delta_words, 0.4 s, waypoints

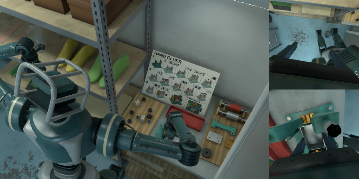R 179 1377 738, 0 100 0, -48 0 -88, 58. L -483 989 857, 0 100 0, 80 0 -60, 110. Base. Camera 1421, -2 79 62, 100 2 0

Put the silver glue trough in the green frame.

R down 4 close 4 L right 0 B500500500
